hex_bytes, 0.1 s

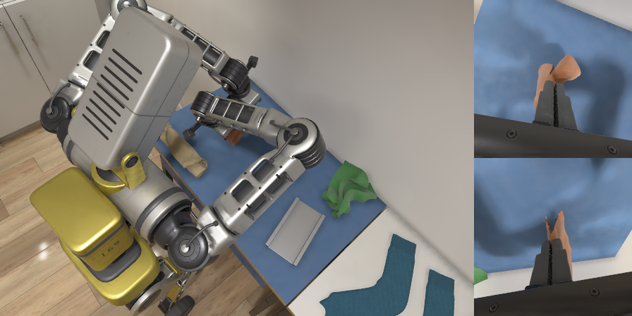R 50 832 608, 29 90 31, -74 0 68, 2. L 117 786 681, 29 91 31, 73 0 -68, 2. Base. Camera 1789, 9 85 52, 99 -11 0

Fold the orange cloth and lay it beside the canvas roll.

800800800800800800FFF800800800800800800FFF800800800
